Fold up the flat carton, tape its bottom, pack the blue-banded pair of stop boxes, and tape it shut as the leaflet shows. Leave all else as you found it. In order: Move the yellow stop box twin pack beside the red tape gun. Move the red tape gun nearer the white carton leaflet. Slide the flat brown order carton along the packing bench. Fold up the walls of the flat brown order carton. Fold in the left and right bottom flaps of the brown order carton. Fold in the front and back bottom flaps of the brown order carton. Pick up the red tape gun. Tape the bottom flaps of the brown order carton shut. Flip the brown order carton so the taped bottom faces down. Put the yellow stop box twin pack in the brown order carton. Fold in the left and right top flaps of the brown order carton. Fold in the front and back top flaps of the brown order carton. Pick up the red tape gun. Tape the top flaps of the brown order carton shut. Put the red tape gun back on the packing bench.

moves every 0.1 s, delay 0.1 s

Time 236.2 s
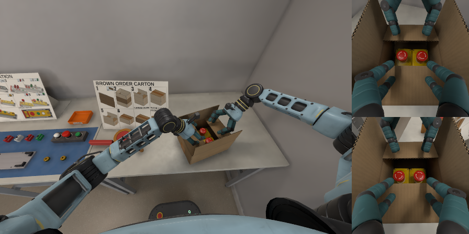C549 R551622338440576477465500593064t519460631i519540631m481540631r481460631e613559283 L525622329561576523536500407063t518540631i519460631m481460631r481540631e428601277 E494550

R498519498503500491500t500488500i500512500m500513500r500487500 L504522501497499508500
R511495503t500476500i500524500m500529499r500476500 L501504500
R525475509502499496500t500476500i500524500m500535496r500476500 L497487498500500501500t500488500i500512500m500512500r500488500
R536467513502498495500m500531493 L493477497501500499500e492494505
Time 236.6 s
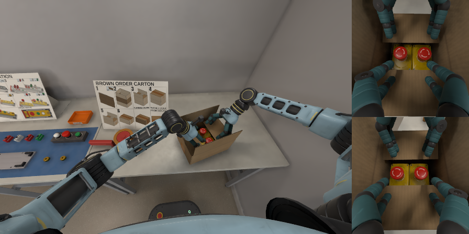C549 R552626338446582480464500593095t519444632i519554632m481555632r481445632e612560283 L527628329554581521536500407063t518540631i519460631m481460631r481540631e433600278 E494550

R533464512503494494500m500519493 L489474495501500498500t500488500i500512500m500512500r500488500
R519462506504488492500m500499501r500497500 L485474494501500498500t500488500i500512500m500512500r500488500
R503458499506483491500m500490504r500499500 L484474494501500498500t500488500i500512500m500512500r500488500
R491456494506479490500m500488505e494483510 L485474494501499498500t500488500i500512500m500512500r500487500
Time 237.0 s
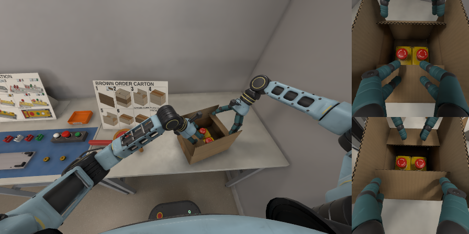C549 R561615342453586479457499590112t519434631i519566631m481576628r481433631e613556282 L523620328556580522536500407032t518523631i519475631m481475631r481527631e429599279 E494550

R487460490507478490500m500493502r500501500 L487473497501497498500t500489500i500512500m500512500r500487500
R487467488508478491500 L491473499501495498500t500495500i500506500m500505500r500492500
R488476486508477492500 L494472502501493498500t500496500i500506500m500505500r500494500
R489483485509477494500 L496472504501491498500t500497499i500505498m500504498r500495498
